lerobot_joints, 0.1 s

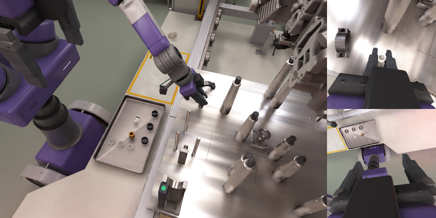R joints -14 20 0 63 -20 101 11, 454 -198 624, 0 0 -100, 0 -100 0, 94. L joints -8 65 -1 69 -74 29 76, 701 104 244, 59 13 -80, 21 -98 0, 19. Torso joints 194. Camera 691 -403 852, -15 56 -81, 96 29 2
{"right_j1.pos": -14.2, "right_j2.pos": 20.5, "right_j3.pos": -0.3, "right_j4.pos": 62.7, "right_j5.pos": -19.7, "right_j6.pos": 101.2, "right_j7.pos": 10.8, "right_grip.pos": 100, "left_j1.pos": -8.1, "left_j2.pos": 65.3, "left_j3.pos": -0.6, "left_j4.pos": 69.2, "left_j5.pos": -73.8, "left_j6.pos": 28.7, "left_j7.pos": 75.6, "left_grip.pos": 20, "t1.pos": 194.2}

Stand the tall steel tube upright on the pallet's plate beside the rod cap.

{"right_j1.pos": -14.2, "right_j2.pos": 20.5, "right_j3.pos": -0.3, "right_j4.pos": 62.6, "right_j5.pos": -19.7, "right_j6.pos": 101.2, "right_j7.pos": 10.8, "right_grip.pos": 100, "left_j1.pos": -8.1, "left_j2.pos": 65.3, "left_j3.pos": -0.6, "left_j4.pos": 69.2, "left_j5.pos": -73.8, "left_j6.pos": 28.7, "left_j7.pos": 75.6, "left_grip.pos": 47, "t1.pos": 194.1}
